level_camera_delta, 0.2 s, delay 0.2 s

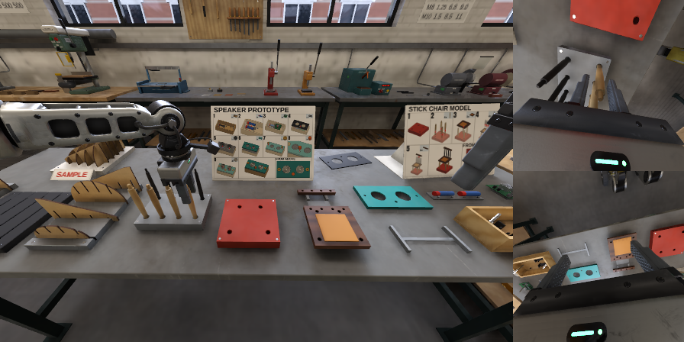R 313 124 163, 0 100 0, -100 0 0, 110. L -185 321 349, 0 100 0, -1 0 -100, 33. Base. Head 0 35. Camera 1284, 0 57 82, 100 0 0

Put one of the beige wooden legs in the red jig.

R500500500 L500518500500500500500 B500500500
